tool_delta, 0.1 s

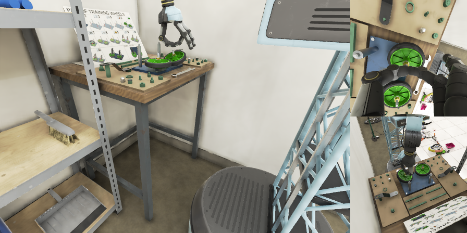R 0 103 942, 19 98 6, 93 -17 -32, 0, tips 0 -11 157, 30 94 176, 0 5 159, -30 94 176. Base. Camera 1012, 2 49 87, 100 -3 0

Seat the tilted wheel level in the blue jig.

R492498498497510487500t500504498i500500500m500494497r500500500 B500500500
